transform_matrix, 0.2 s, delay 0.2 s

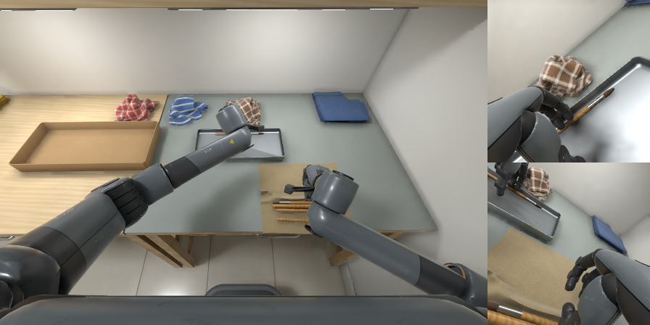R 427 -196 59, 0 0 -100, 97 -24 0, 7, tips 17 30 107, 25 63 109, 6 44 75, -13 40 67. L 676 19 28, 1 0 -100, -100 0 -1, 52, tips 16 -14 123, 27 -84 125, 6 -80 124, -13 -40 67. Base. Head 0 54. Camera 121 0 630, 58 0 -81, 0 -100 0
right matrix: 0.240 0.971 -0.001 0.427 0.971 -0.240 0.002 -0.196 0.001 -0.001 -1.000 0.059; gripper: 0.007; thumb: 0.017 0.030 0.107; index: 0.025 0.063 0.109; middle: 0.006 0.044 0.075; ring: -0.013 0.040 0.067
left matrix: 0.000 -1.000 0.014 0.676 -1.000 0.000 -0.001 0.019 0.001 -0.014 -1.000 0.028; gripper: 0.052; thumb: 0.016 -0.014 0.123; index: 0.027 -0.084 0.125; middle: 0.006 -0.080 0.124; ring: -0.013 -0.040 0.067
base: 0.000 0.000 0.000
head: 0.000 0.949

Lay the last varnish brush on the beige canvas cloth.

right matrix: 0.240 0.971 -0.002 0.428 0.971 -0.240 0.002 -0.196 0.001 -0.002 -1.000 0.059; thumb: 0.017 0.029 0.107; index: 0.026 0.063 0.109; middle: 0.006 0.044 0.074; ring: -0.013 0.040 0.066
left matrix: 0.000 -1.000 -0.001 0.670 -1.000 0.000 0.002 0.020 -0.002 0.001 -1.000 0.021; gripper: 0.050; index: 0.026 -0.077 0.124; middle: 0.006 -0.083 0.125; ring: -0.013 -0.040 0.066
